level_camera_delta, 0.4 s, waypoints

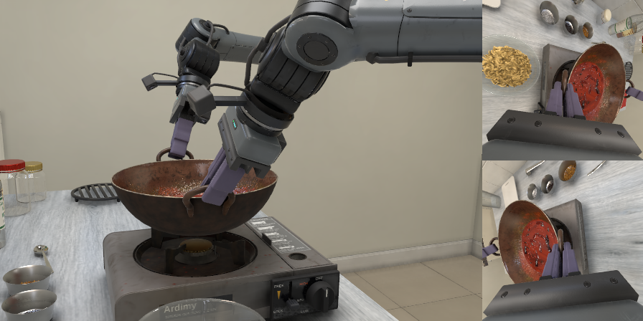R -122 176 934, -17 83 -53, -33 46 82, 9. L -36 175 644, -47 82 33, -20 -46 87, 10. Base. Camera 403, 0 20 98, 100 -1 0

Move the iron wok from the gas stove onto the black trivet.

R498482500499501500491 L500482498501499499490 B500500500
